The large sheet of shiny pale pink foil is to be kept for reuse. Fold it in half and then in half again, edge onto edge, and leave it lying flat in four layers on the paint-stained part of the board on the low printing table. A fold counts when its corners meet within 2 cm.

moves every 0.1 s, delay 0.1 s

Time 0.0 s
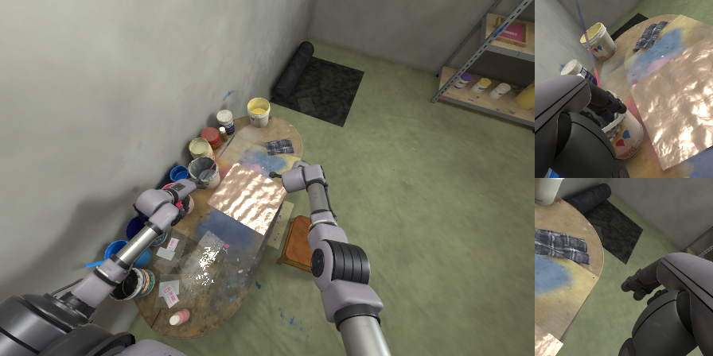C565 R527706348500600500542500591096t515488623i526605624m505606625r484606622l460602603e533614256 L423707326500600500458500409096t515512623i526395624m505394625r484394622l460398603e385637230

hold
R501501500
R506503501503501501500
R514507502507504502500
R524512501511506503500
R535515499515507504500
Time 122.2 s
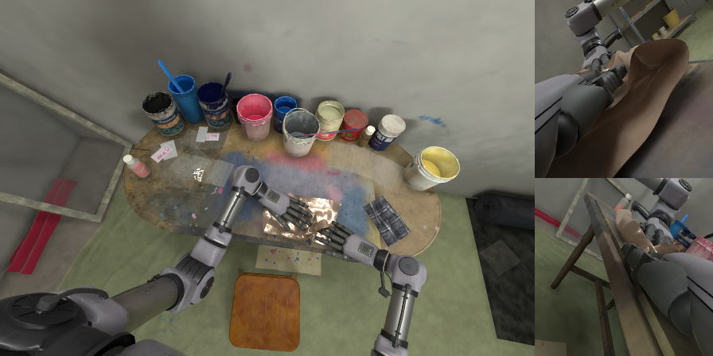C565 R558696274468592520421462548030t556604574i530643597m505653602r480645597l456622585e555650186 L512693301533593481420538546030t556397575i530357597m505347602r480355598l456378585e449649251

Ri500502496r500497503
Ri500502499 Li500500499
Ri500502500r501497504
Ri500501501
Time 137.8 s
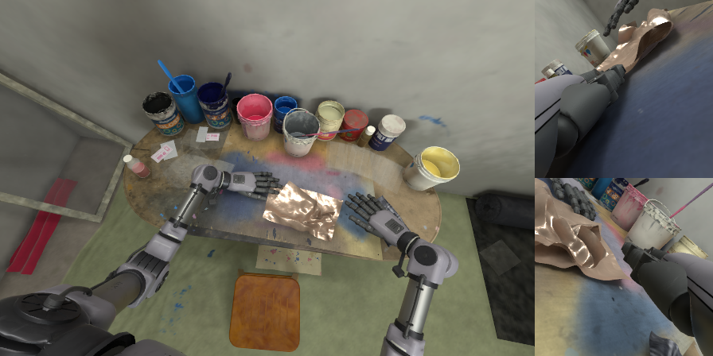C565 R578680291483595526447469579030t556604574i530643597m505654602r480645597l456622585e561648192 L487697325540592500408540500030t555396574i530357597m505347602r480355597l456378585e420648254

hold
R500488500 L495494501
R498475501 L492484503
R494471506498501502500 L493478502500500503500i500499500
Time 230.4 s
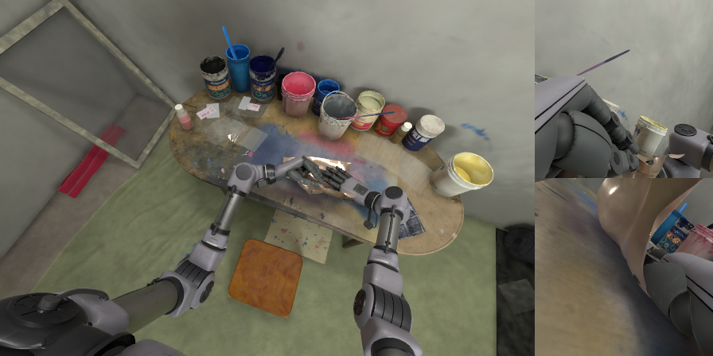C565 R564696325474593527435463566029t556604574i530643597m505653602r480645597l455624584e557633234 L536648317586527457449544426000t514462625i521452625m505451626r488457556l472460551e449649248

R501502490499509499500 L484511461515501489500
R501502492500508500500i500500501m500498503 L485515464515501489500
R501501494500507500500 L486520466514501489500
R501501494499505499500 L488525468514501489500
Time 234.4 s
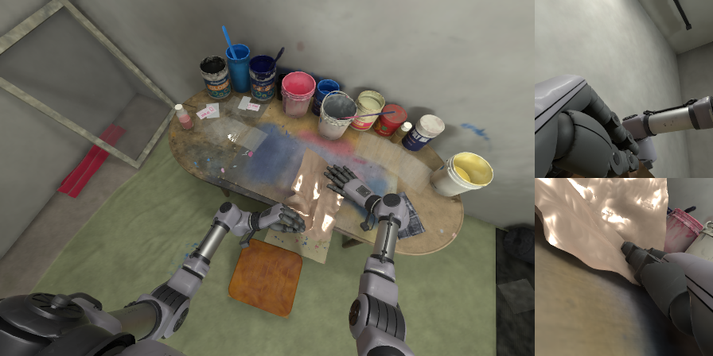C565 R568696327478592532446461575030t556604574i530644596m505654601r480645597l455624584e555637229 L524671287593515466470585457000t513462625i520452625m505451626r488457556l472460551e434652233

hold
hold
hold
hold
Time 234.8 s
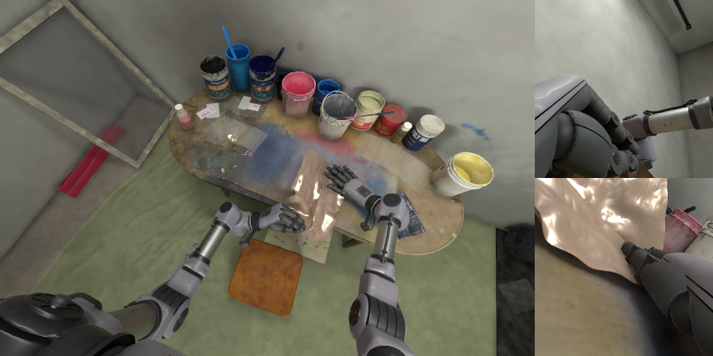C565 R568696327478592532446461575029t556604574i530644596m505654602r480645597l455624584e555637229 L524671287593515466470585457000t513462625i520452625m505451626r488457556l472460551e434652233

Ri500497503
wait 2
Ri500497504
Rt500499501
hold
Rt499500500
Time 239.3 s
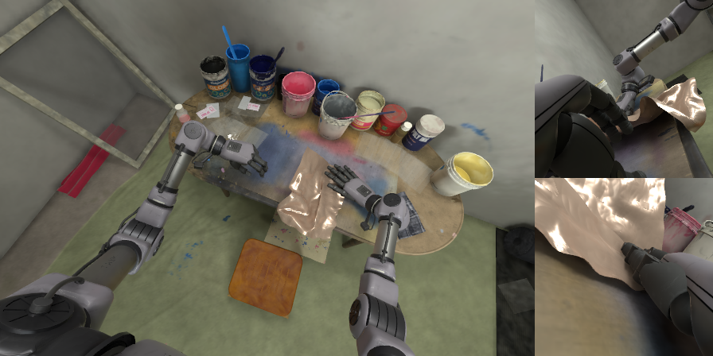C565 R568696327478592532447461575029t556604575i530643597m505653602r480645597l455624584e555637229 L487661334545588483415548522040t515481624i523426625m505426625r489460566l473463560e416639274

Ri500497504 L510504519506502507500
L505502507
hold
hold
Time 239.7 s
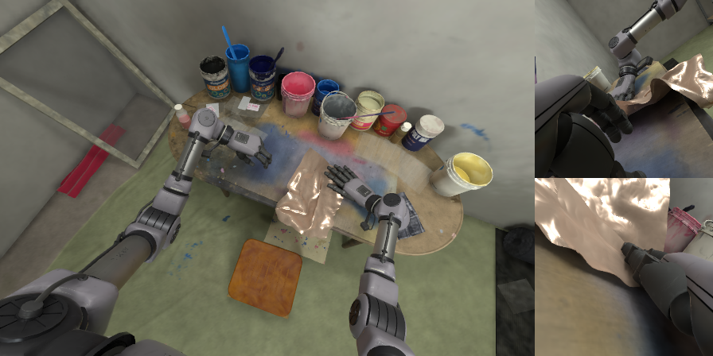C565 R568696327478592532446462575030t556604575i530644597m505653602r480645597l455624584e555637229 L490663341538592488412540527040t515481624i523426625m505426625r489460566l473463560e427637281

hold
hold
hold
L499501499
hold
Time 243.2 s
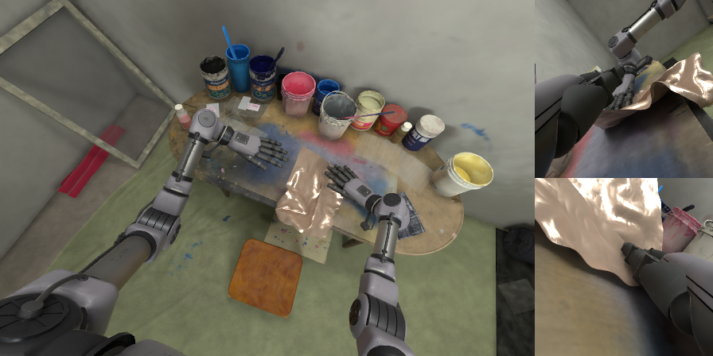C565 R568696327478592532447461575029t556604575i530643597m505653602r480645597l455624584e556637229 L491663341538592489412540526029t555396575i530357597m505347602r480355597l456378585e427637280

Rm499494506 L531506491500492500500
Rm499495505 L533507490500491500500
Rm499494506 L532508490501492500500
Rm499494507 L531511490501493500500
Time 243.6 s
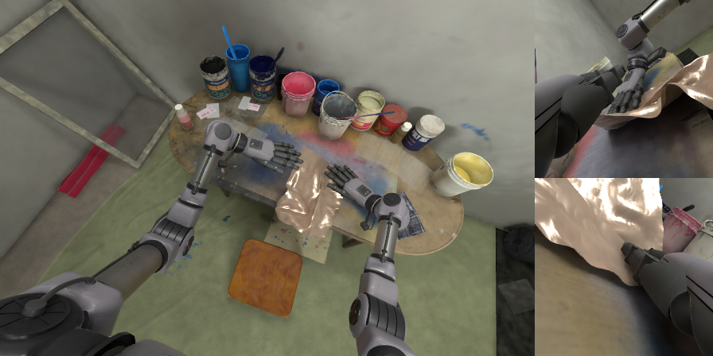C565 R568696327478592532447462575029t556604575i530643597m505653602r480645597l455624584e555637229 L504666338539592493409540516029t555396575i530357597m505347602r480355597l456378585e435641274

Rm499494507 L527516491500495500500
Rm499494507 L522523491500498500500
Rm499495506 L510529495
Rm499494506 L498533500
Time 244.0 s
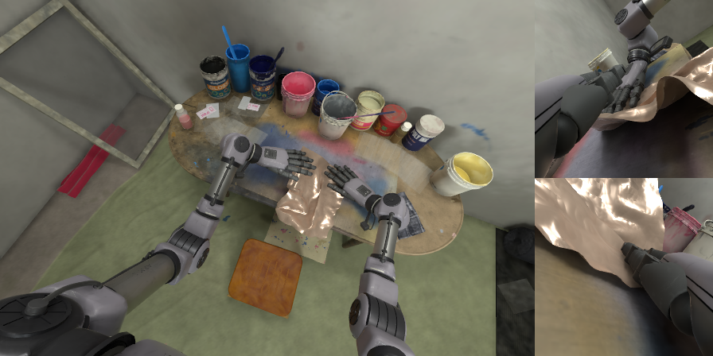C565 R568696327478592532446462575030t556604575i530643597m505653602r480645597l455624584e555637229 L514674334539592495409540511029t555396575i530357597m505347602r480355597l456378585e445644267

Rm499494506 L490534503
Rm499495505 L487533504
Rm499495505 L486532505
Rm499495506 L485531506
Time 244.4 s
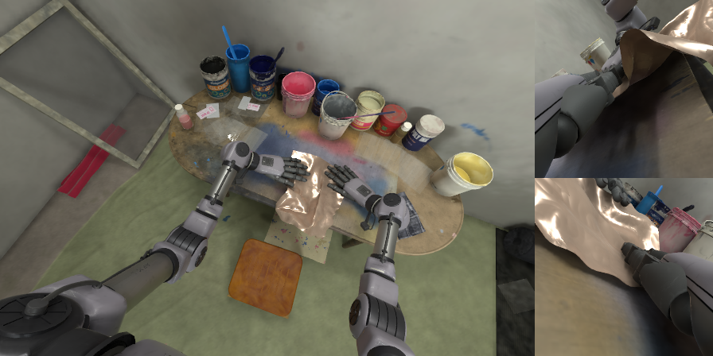C565 R568696327478592532447461575029t556604575i530643597m505653602r480645597l455624584e555637229 L511688336539592495409539511029t555396575i530357597m505347602r480355597l456378585e444643268

Rm499495506 L480525509
Rm499495506 L476516511
Rm499496505 L472509512
Rm499496504 L474503511
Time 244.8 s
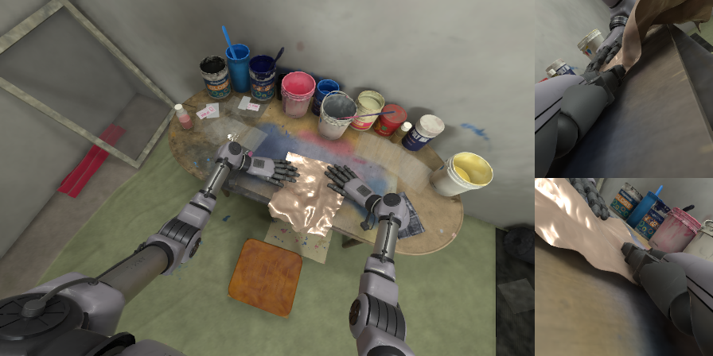C565 R568696327478592532446461575030t556604575i530643597m505653602r480645597l455624584e555637229 L502697340540592495409540511031t555396575i530356596m505345600r480355596l456378585e440641273

Rm499496504 L481501507r500501501
Rm499495504 Li500502502m500502503r500501502
Ri500496503m499496504 Li500502502
Rm499496503 Li500502502m500503503r500502502
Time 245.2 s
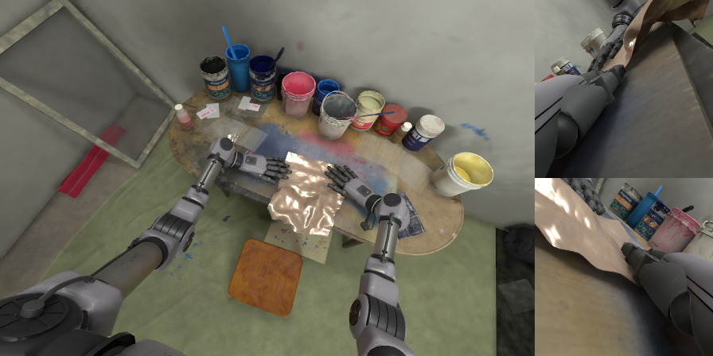C565 R568696327478592532447461575029t556604575i530643598m505653603r480645597l455624584e556637229 L496697343540592495409540511031t555396575i530356596m505345600r480354597l456378585e436640276

Rm499496503 Li500502502m500503503r500501501
Rm499497502 Li500502502m500503503
Rm499497502 Lr500501501
Rm499498501 Lm500503503r500502501
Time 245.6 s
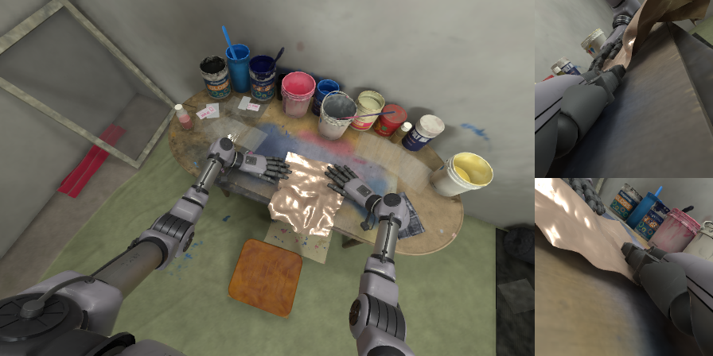C565 R568696327478592532446461575028t556604575i530642598m505652603r480645597l455624584e555637229 L496697343540592496409540511030t555396575i530357596m505346601r480355597l456378585e435640276

Rm499499500
Ri500498503m499500498 Li500502502
Rm499501497 Lm500503504
Ri500498503m499501496 Li500502503r500501502
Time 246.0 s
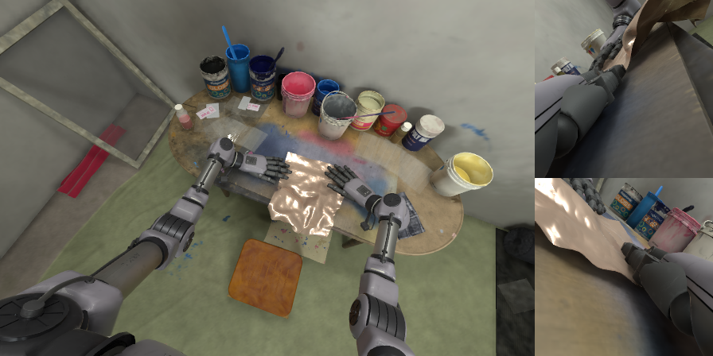C565 R568696327478592532446461575029t556604575i530643597m505653602r480645597l455624584e555637229 L496697343540591496409540511029t555396575i530357596m505346601r480356597l456378585e435640276

Rm499502496
Rm499503493
Rm499500498
Rm500498503
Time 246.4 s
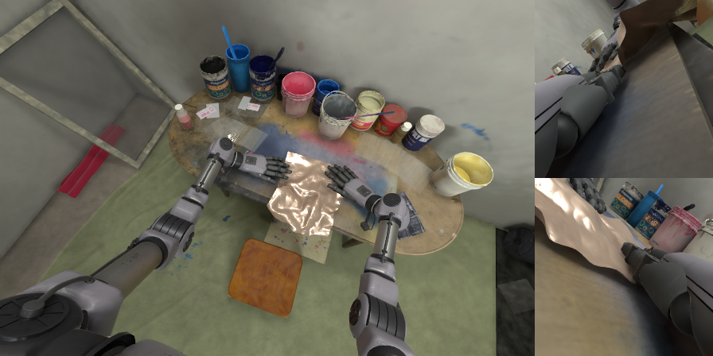C565 R568697327478592531446462575031t556604575i530644596m505656597r480645597l455624584e556637229 L496696343540591495409541511029t555396575i530357597m505346602r480356598l456378585e435640276

Ri499496505m500500502 Lm500503503
Rm500500502r500499502 Lr500500501
Ri499495506m500498503
Rr500498502 Lm500503503
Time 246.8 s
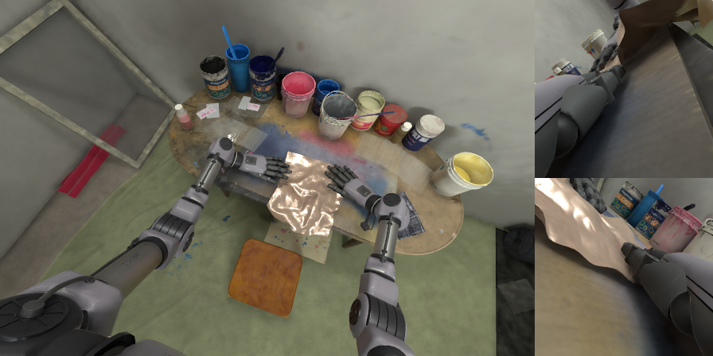C565 R568697327478593531446462575031t556604575i530645596m505656599r480646596l455624584e555637229 L496696343540591495409541511029t555396575i530357597m505347602r480355598l456378585e435640276

Li500502501r500499499 B508500500
Ri499495506 Lr500498498 B523500500
Ri499494506 Lm500504504 B538500500
Lr500499499 B545500501
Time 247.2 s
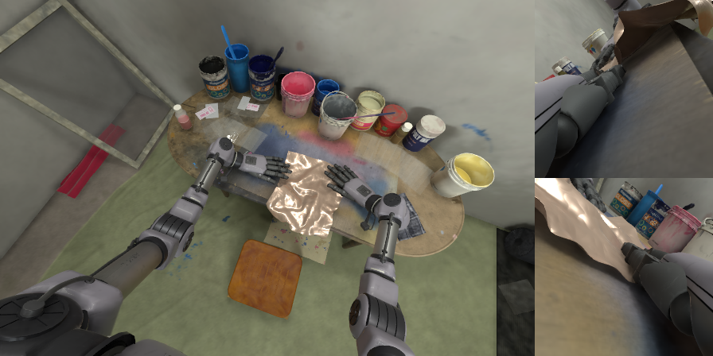C565 R567697326478592532446461575031t556604575i531645595m505655600r480646596l455624584e555637228 L496697342541591495409541511030t555396575i530356595m505345600r480354596l456378585e435640276

Ri499493507m500497504r500497503 Li500503503 B541500501
Li500502503m500504505 B528500500
Ri499495505r500501500 L497504492
Li500499500m500502503
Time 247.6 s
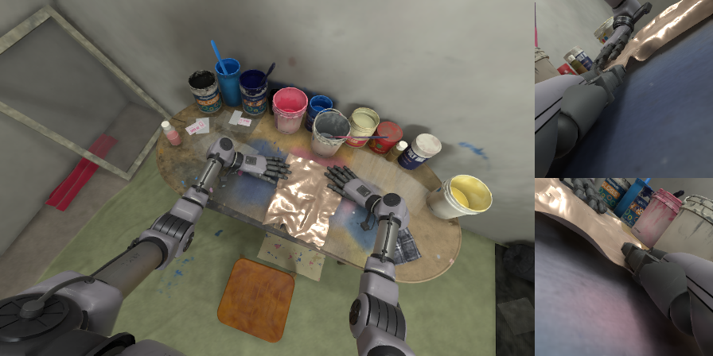C565 R568696328478592532446462575029t556604575i530642598m505653602r480643599l455624584e555637227 L497696344540591496409540511028t555396575i530358598m505348603r480353596l456378585e435640275

Rm500499501r500501499
Rr500501499
hold
Rr500501499
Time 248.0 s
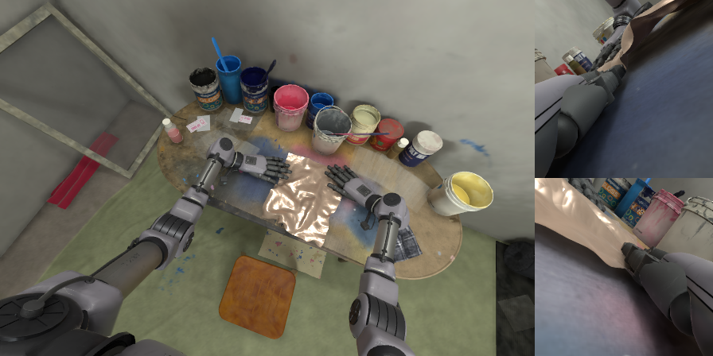C565 R568696327478592531447462575030t556604575i530643597m505654601r480645598l455624584e556637229 L496697343540591495409541511030t555396575i530356596m505346601r480353596l456378585e435640276

Rr500502497 Lm500505505
hold
Ri499494507m500498503
Rr500502498
R499500499500500500500 L499500499500500500500i500502502
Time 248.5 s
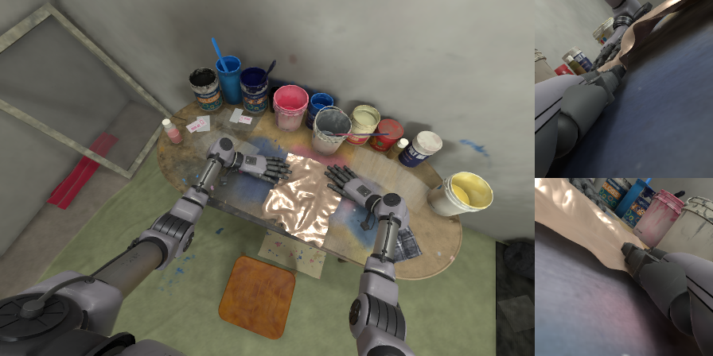C565 R568696327478592531446462575030t556604575i530643597m505654601r480645598l455624584e555637229 L496697343540591495409541511030t555396575i530356597m505346601r480353596l456378585e435640276

Ri499494506m500497503
Rm500499501
Ri500497504m500500499r500499501
Ri500497503r500499501
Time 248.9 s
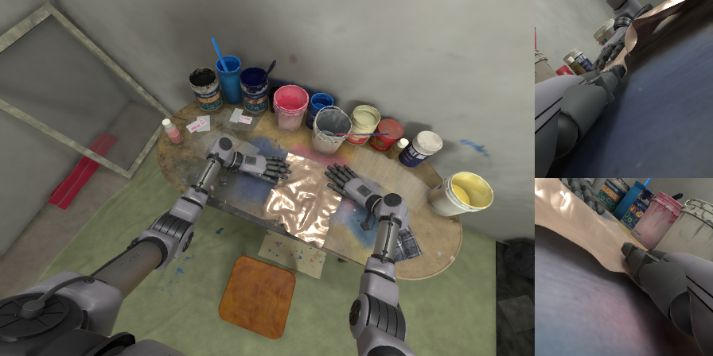C565 R568696327477592533447460575028t556604575i530641599m505652604r480647595l455624584e556637229 L496696343541591495410541511028t555396575i530358598m505347603r480353596l456378585e435640276

Ri500497503m500501499r500499501
R500502499m500501499r500499501 Li500500499
Ri500498502 Lm500503503
Ri500499501
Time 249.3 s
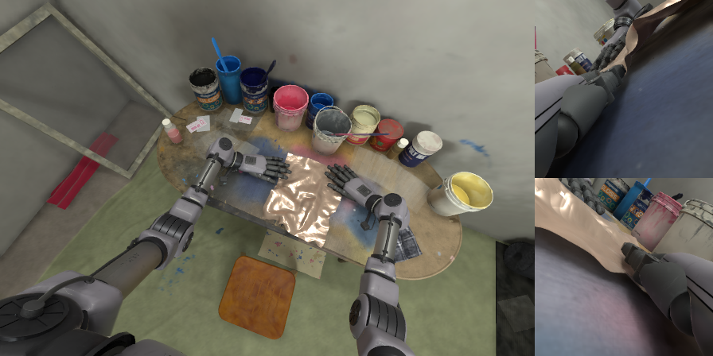C565 R568696327477592533447460575028t556604575i530641600m505653602r480645597l455624584e556637229 L496696343541591495410541511028t555396575i530358598m505348603r480353596l456378585e435640276

Li500499500m500502503
Ri500499500
Ri500499500
Ri500499499
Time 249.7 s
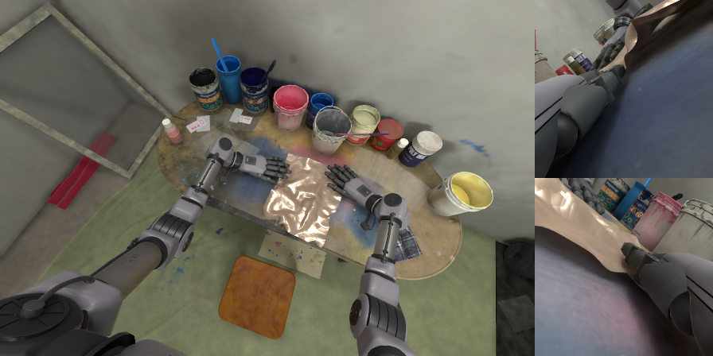C565 R568696327477592533447460575028t556604575i530641600m505653602r480645598l455624584e556637229 L496696343541591495410541511029t555396575i530357597m505347602r480353596l456378585e435640276

R500502498i500500499 L500500499m500503503
R502490493497498498500i500500498 L501488498500501503500
R504476487496496497500i500501496 L502473497500502505500
R505470479495493497500i500504495 L505466493501503506500m500499499
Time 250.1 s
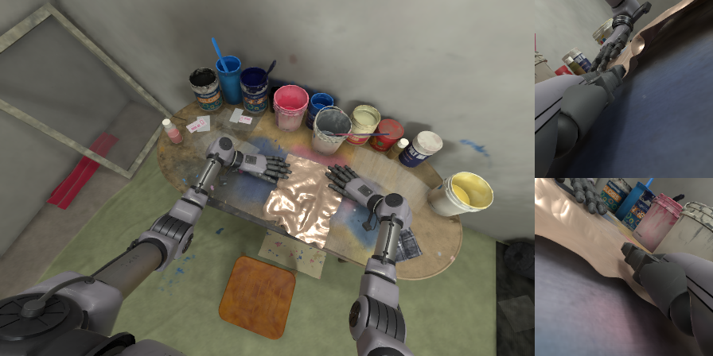C565 R568693325478593530445462574028t556604575i530639602m505653602r480645598l455624584e556638228 L496693342539592495409539512028t555396575i530357597m505349605r480353596l456378585e435640275

R505474472496490497500 L509471488501504505500m500498497
R504483464496487497500 L514481482501506505500m500497497
R503492457497485497500 L518491477500506504500
R502499456497485498500i500499501 L519499475500506504500m500499499
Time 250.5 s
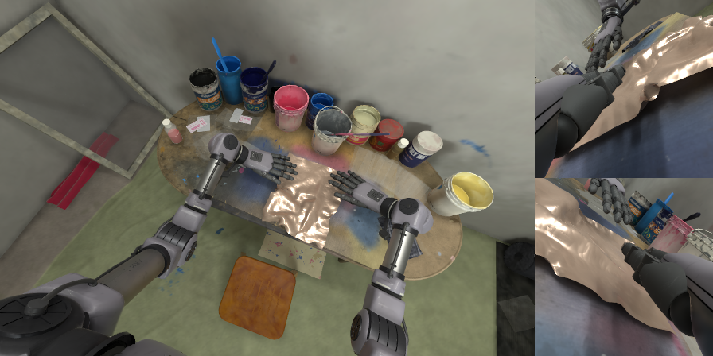C565 R570683313479595522432469567030t556604575i530644596m505653602r480645598l455624584e556641221 L500682336531595495407531519029t555396575i530357597m505347602r480353596l456378585e437643271

R501504459497485499500 L517504476500506504500
R501518473498490500500 L511516484
R501533489 L504530495
R499533498 L488531506
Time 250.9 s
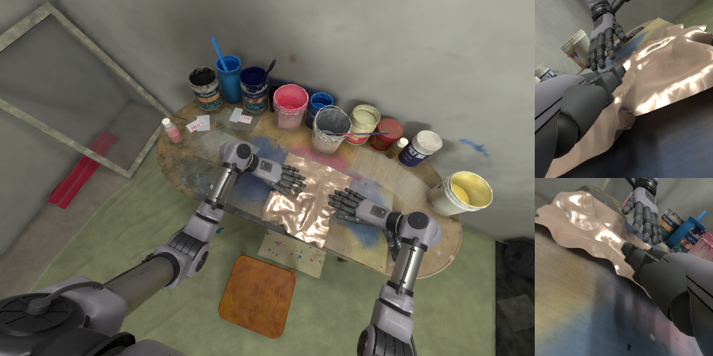C565 R571688298478596516422472556029t556604575i530643597m505653602r480645598l455624584e559643213 L506687328527596493407528524029t555396575i530357597m505346602r480353596l456378585e445644266

R499522500500499500500 L474523513
R501510500 L463511517
R501506498m500497504 L458505518i500501501
Rm500495506 L454503518t501500500m500504505
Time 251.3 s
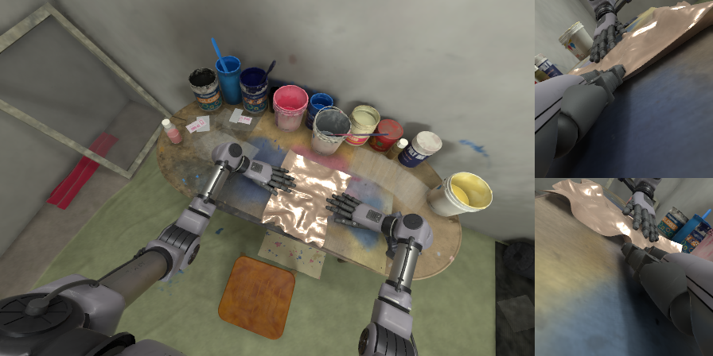C565 R571695298476595517421470554033t556604575i531646593m505657597r480647595l455624584e560643214 L496695333528596493407529524032t555396575i531354594m505343598r480353595l456378585e439643269

Ri499496505m500494507r500497504 L454501517i500504504m500505506
R501503497m500493508r500496504 L463487511i499505506
Ri499495506m500493509r501496505 L475471504t501500500i499506506m500506507
R501502497i499495506m500493509r501496505 L488464499i500501501m500502502
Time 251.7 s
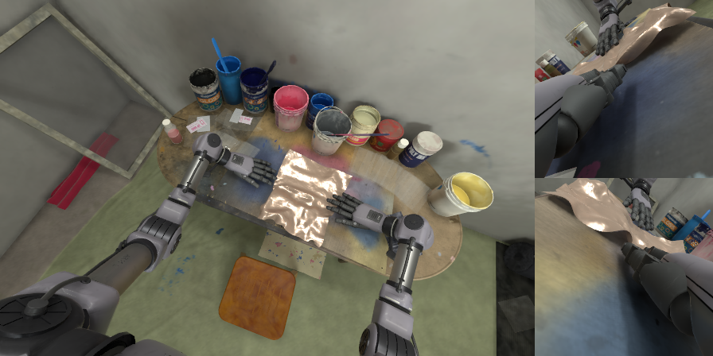C565 R571695298476595518421470554032t556604575i531645595m505656598r480646596l455624584e561643213 L480691340527596493407528524029t556396574i530358598m505348603r480353595l456378585e427640275

Rm500492509 L493467497i500499499m500499499
Ri499495506r501496504 L496477497t498499500m500498497
Li500499499m500498498
Rm500492508 L500499499t499500500
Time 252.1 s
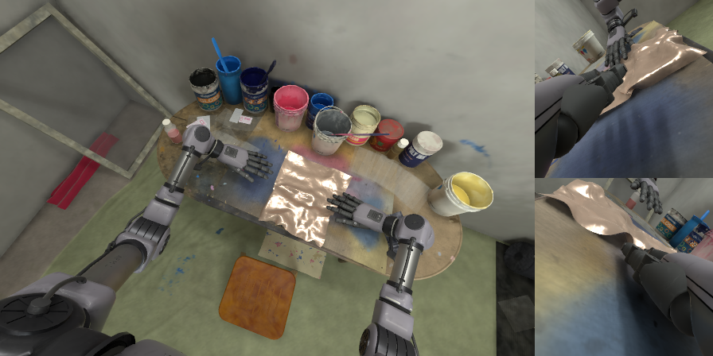C565 R571694299475595518421470554030t556604575i530643597m505655600r480644598l455624584e561643213 L476679339527596493407528524029t556396574i530357597m505347603r480353595l456378585e420640274

Rm500492508 Lt501501500
Lt501500500
Rm500492509
Lt499500500
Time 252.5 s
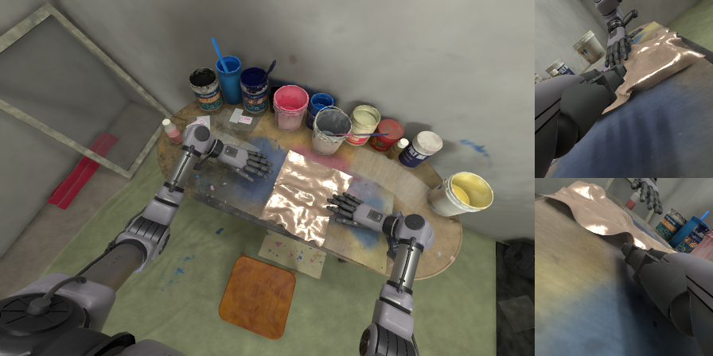C565 R571694299475595518421469554030t556604575i530643597m505654601r480644598l455624584e561643213 L477679339527596493407528524030t557396574i530357597m505347602r480353595l456378585e420640275

hold
Rm500491509
hold
hold
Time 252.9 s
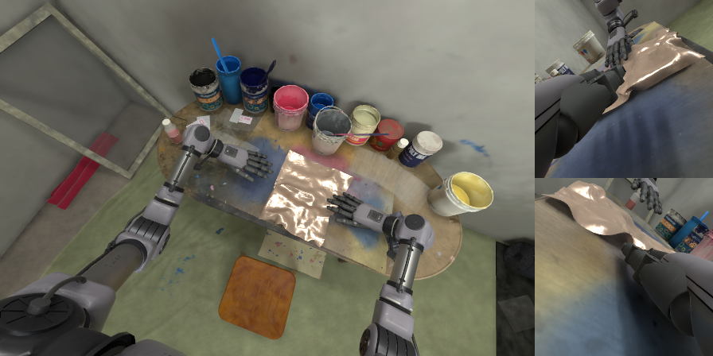C565 R571694299475595518422469554030t556604575i530643597m505654601r480644598l455624584e561643213 L477679339527596493407528524030t555396574i530357597m505347602r480353595l456378585e420640275

Rr500499502
Rr500499501
Rm500491510
hold
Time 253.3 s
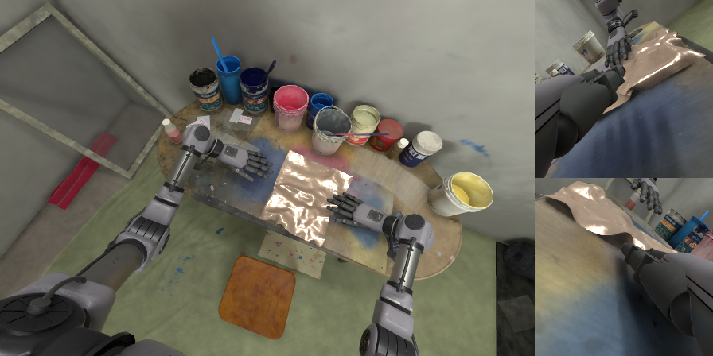C565 R571694299475595518422469554030t556604575i530643597m505654601r480644598l455624584e561643213 L477679339527596493407528524030t555396574i530357597m505347602r480353595l456378585e420640275

Rm500490510r500499501
hold
Ri500496503r500500501
hold
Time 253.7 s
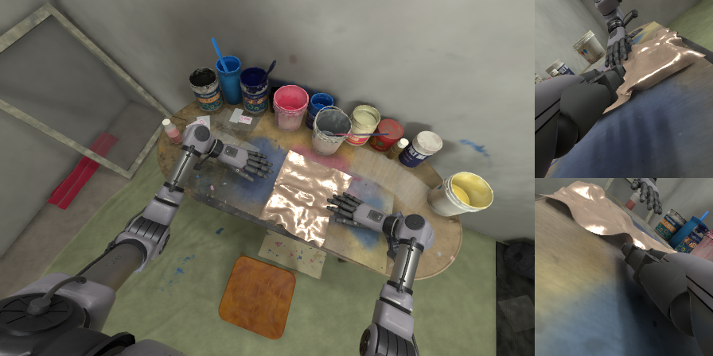C565 R571694299475595518422469554030t556604575i530643597m505654601r480644598l455624584e561643213 L477679339527596493407528524030t555396574i530357597m505347602r480353595l456378585e420640275

Rm500490510
Rr500499500
R501496495 L505499492501501501500
R501482492497499496500i500497504m500489511 L513496481501502502500
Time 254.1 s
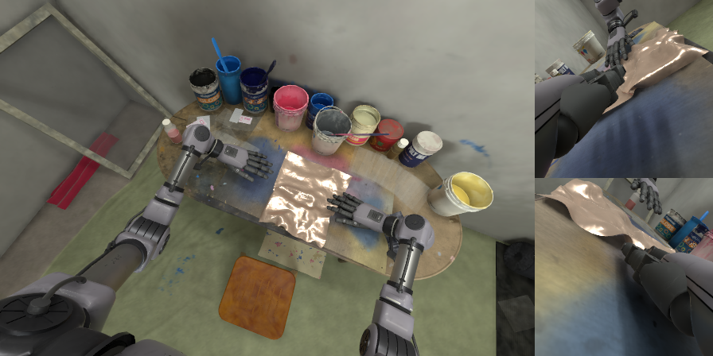C565 R571694298475595518422469554029t556604575i530642597m505653602r480644598l455624584e561643213 L477679339527596493407528524030t555396574i530357597m505347602r480353595l456378585e420640275

R502471490497498496500i500499501r500501499 L520494472500502503500
R502465491497498497500i500502498m500501500 L523492470500502503500
R498470490498498497500i500503497m500508493 L522494471501502503500
R491482485498498498500m500508492 L521496470501503503500
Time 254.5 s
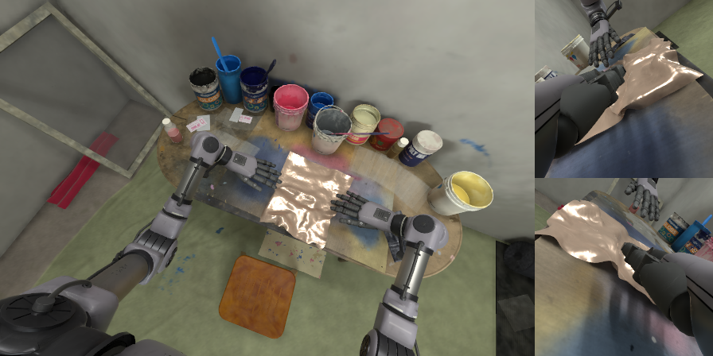C565 R572682295479597514419475553024t556604575i530640599m505646610r480644598l455624584e561644211 L485676328523597493407523528030t555396574i530357597m505347602r480353595l456378585e424644268

R485494478498497498500i500502498 L520499468501503503500
R483500473498497498500m500503496 L519501466500503502500
R483503473498497498500 L519502467500502502500
R483503474498497498500m500501499 L520501468501503502500
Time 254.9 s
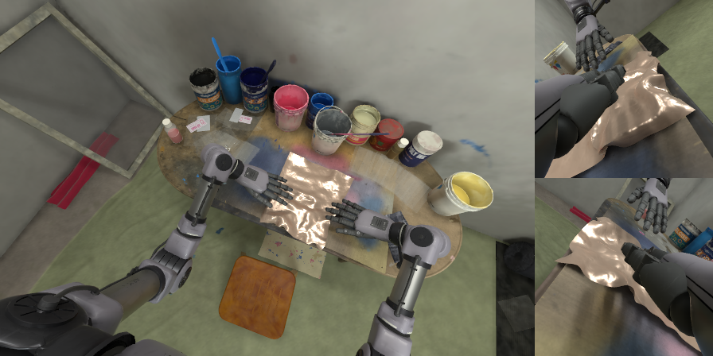C565 R566679285482598511416479551029t556604575i530643597m505653603r480644598l455624584e557647203 L493676315519598494407520532030t555396574i530357597m505347602r480353595l456378585e434649257

R484506476499497498500 L520504470501503503500
R486512478499498499500 L518508472500502503500
R489521484499499499500 L514515480
R495529493 L507524490500501501500
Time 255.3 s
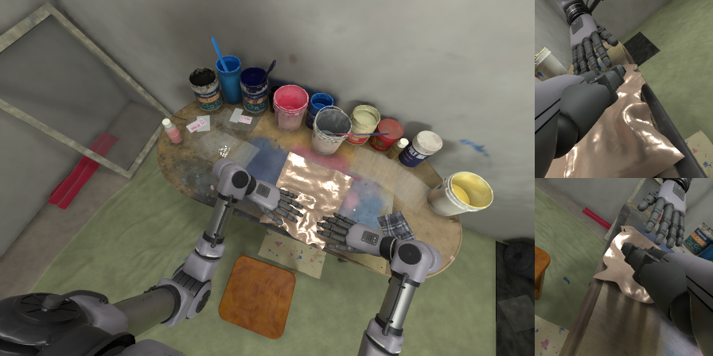C565 R559683275484598509414482548029t556604575i530643597m505653602r480644598l455624584e550650194 L500679302515599494407516534030t555396574i530357597m505347602r480353595l456378585e447650243

R498529500 L501531499
R500523502 L497534503
R502514500 L489528507
R502511498i500498503m500495506 L477519509
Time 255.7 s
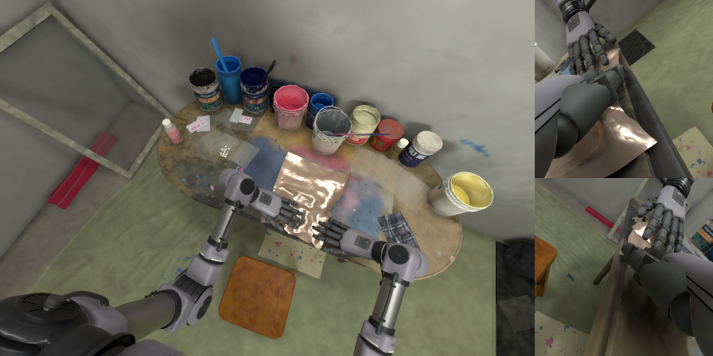C565 R559693275483598510414480547033t556604575i531645594m505658596r480647595l455624584e548651193 L501691302515599494408516535031t555396574i530356596m505344599r480353595l456378585e449650240

L466513513m500503504r500501501
Ri499495507m500491511 L460509516i499505506m500504505r500503504
Ri499493508m500490512 L458506516i499507509m500507509r501505506l500501501
R500506497i499492509m500489513r501495506 L457505516i499508511m500506508r501506507
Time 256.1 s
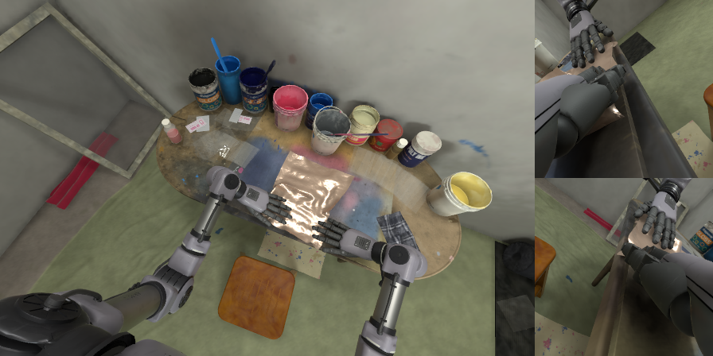C565 R559694275482598511414479547034t556604575i531647592m505659594r479648593l455624584e549651192 L490694307518598494408519536036t555396574i531352590m505339592r479350590l456377584e435651246

Ri499492510m500487514r501494508 L459505516i499509512m500513515r501508509
Ri499491510m500487515r501493508 L459506516i499507509m500513515
Ri499491511m500486516 L458505516i499508510m500514516r501510511l501502502
Ri499490511m500485516r501493508 L456504516i499509511m500515517r501510511
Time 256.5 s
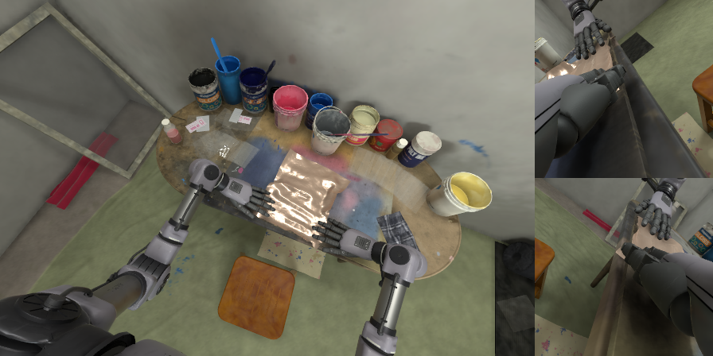C565 R558694275481598512414478547033t556604575i531646594m505657597r480647595l455624584e549651192 L476693314519598494409519536035t555396574i531353592m505341594r479352593l456377584e420649252

Rm500485516 L463496514500499504500i499511512m500516518r501510511
Ri499490510m500484516r501494507 L472485511500498502500m500516518r501510511
Ri499490510m500484516 L483476509499497501500i499509508m500515515l500499500
Rm500483516 L492471506499497500500i500500499m500509508r500499499
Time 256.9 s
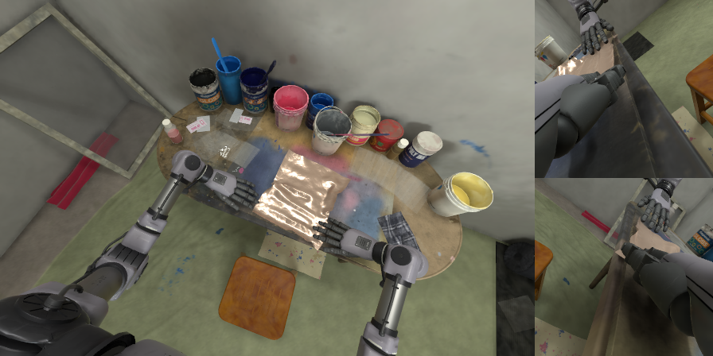C565 R558693275481597513415477547031t556604575i530644596m505656599r480645598l455624584e550650192 L463689320519598494408520534023t555396574i530363603m505354609r481362604l456379586e407644258

R503509495495500495500i499491509r501495505 L498477503499498499500i501494494m500495496r499494495
Rm500483516r501496504 L500490500i501494494m500491492r499494494l500500499
Li501496496m500492492r500496496l500499498
Rm500483516 Li500498498m500496495r500498498
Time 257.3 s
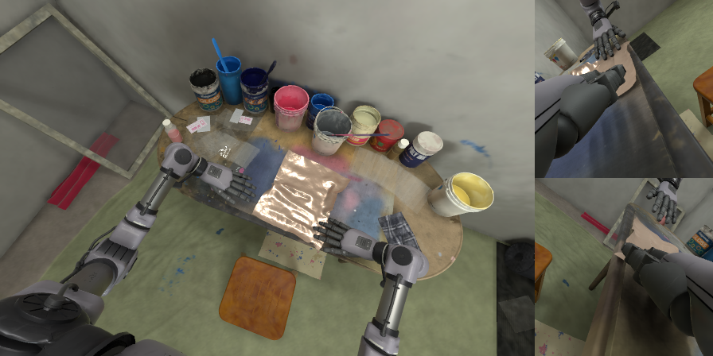C565 R558693275480597512415476547030t556604575i530643597m505655600r480644598l455624584e550650192 L462681322520598493408521532027t555397574i530359599m505351607r480357599l456378586e401640261

Lt500499500m500496495l500499498
Lm500497497
Rm500482517 Lr500499498
Ri499492508 L501500497
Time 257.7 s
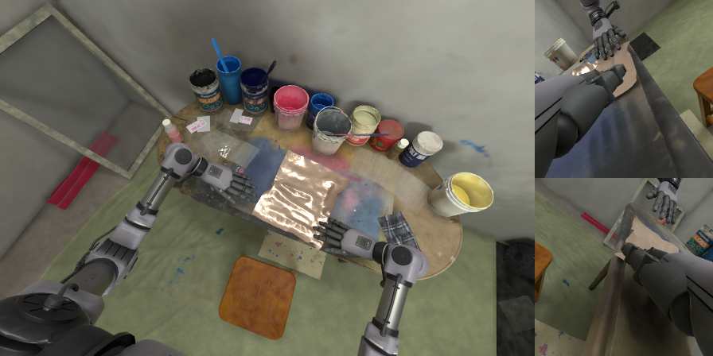C565 R558693275480597512415476547030t556604575i530643597m505655600r480644598l455624584e550650192 L462681321520598493408521532029t556396574i530357597m505346602r480355598l456380588e401640261

Rr500497503 Lr500499499
Rm500481517 Lt501500500r500501501
Ri499493508m500481518 L500501498
hold
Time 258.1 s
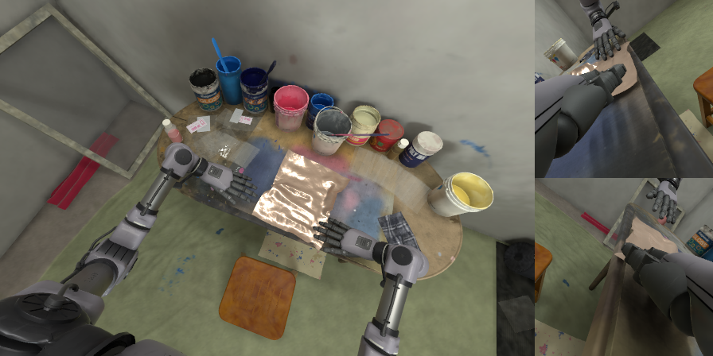C565 R558693275480597512415476547030t556604575i530643597m505655600r480644598l455624584e550650192 L462681321520598493408521532030t556396574i530357597m505346602r480355597l456380588e401640261

Rm500480518
Rr500498502 Lt498500500
hold
Ri499493507m500480518 Lt499500500
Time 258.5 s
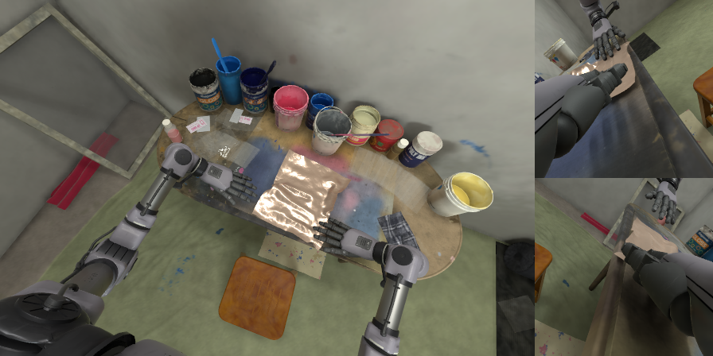C565 R558693275479597512415476546030t556604575i530643598m505654601r480643599l455624584e550650192 L462681321520598493408521532030t557397574i530357597m505346602r480356598l456380588e401640261

Rm500479518 Lt498499500
Rr500499501 Lt500499500
Ri499493506 Lt498499500
Rr500500501 Lt501500500
